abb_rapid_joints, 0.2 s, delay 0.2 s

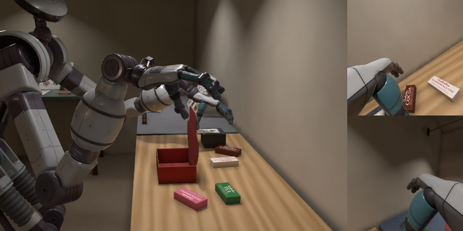R joints 48 27 29 124 5 -80 37, 674 -619 384, 69 -15 -71, 40 -74 54, 119, tips 21 -21 147, 30 138 149, 6 138 150. L joints 69 20 -35 94 28 -71 28, 869 26 147, 16 -19 -97, -96 21 -20, 119, tips 21 22 147, 30 -138 149, 6 -138 150. Torso joints 455. Base. Camera 498 -1501 566, 11 97 -23, 99 -12 0
T_ROB_R: MoveAbsJ [47.6,27.5,29.1,123.8,5.2,-80.1,36.7], vmax, fine, tool0;
T_ROB_R: g_MoveTo 119.0;
T_ROB_R: Set_thumb [21.2,-21.2,147.3];
T_ROB_R: Set_index [29.8,137.7,148.8];
T_ROB_R: Set_middle [5.7,137.7,150.1];
T_ROB_L: MoveAbsJ [69.5,19.6,-35.1,94.3,28.2,-71.3,28.4], vmax, fine, tool0;
T_ROB_L: g_MoveTo 119.0;
T_ROB_L: Set_thumb [21.1,21.8,147.4];
T_ROB_L: Set_index [29.8,-138.0,148.8];
T_ROB_L: Set_middle [5.8,-138.4,150.2];
Set_torso [455.4];
Set_base [0.0,0.0,0.0];

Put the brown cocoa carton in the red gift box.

T_ROB_R: MoveAbsJ [45.3,33.9,27.9,119.3,20.6,-77.1,24.9], vmax, fine, tool0;
T_ROB_R: Set_thumb [21.3,-22.1,147.3];
T_ROB_R: Set_index [29.8,138.0,148.7];
T_ROB_R: Set_middle [5.7,138.0,150.0];
T_ROB_L: MoveAbsJ [75.8,18.2,-42.3,85.6,29.0,-70.7,14.9], vmax, fine, tool0;
T_ROB_L: Set_thumb [21.2,22.0,147.3];
T_ROB_L: Set_index [29.7,-137.8,148.8];
T_ROB_L: Set_middle [5.8,-138.7,150.1];
